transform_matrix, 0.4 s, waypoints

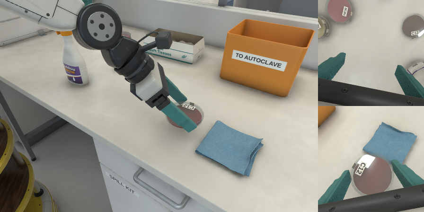R 874 -222 965, 65 -4 -76, -6 -100 0, 90. L 633 290 1098, 0 0 -100, 0 -100 0, 110. Camera 750 -605 1286, 13 78 -61, 99 -17 -1
right matrix: 0.761 -0.060 0.646 0.874 -0.046 -0.998 -0.039 -0.222 0.647 0.001 -0.762 0.965; gripper: 0.090
left matrix: 1.000 0.000 0.000 0.633 0.000 -1.000 0.000 0.290 0.000 0.000 -1.000 1.098; gripper: 0.110

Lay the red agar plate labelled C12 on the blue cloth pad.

right matrix: 0.746 -0.131 0.653 0.949 -0.097 -0.991 -0.088 -0.277 0.659 0.002 -0.752 0.960; gripper: 0.085
left matrix: 1.000 0.000 -0.001 0.633 0.000 -1.000 0.000 0.290 -0.001 0.000 -1.000 1.098
